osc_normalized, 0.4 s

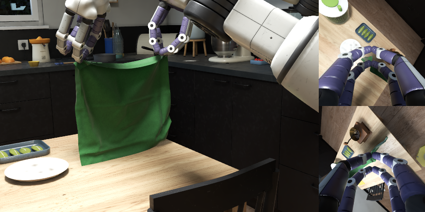R 886 -77 1127, 32 21 -92, -89 -27 -37, 0, tips 29 -11 236, 29 13 235, -29 11 236, -29 -9 236. L 1059 197 1136, 51 -7 -86, 21 -95 21, 0, tips 29 8 236, 29 -11 237, -29 -12 235, -29 8 234. Camera 131 1174 1232, 51 -83 -21, -85 -52 -2

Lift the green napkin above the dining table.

[0.000, 0.000, 0.000, 0.000, 0.000, 0.000, 1.00, 0.000, 0.000, 0.000, 0.000, 0.000, 0.000, 0.000, 0.000, 0.000, 0.000, 0.000, 0.000, 0.000, 0.000, 0.000, 0.000, 0.000, 0.000, 1.00, 0.000, 0.000, 0.000, 0.000, 0.000, 0.000, 0.000, 0.000, 0.000, 0.000, 0.000, 0.000]
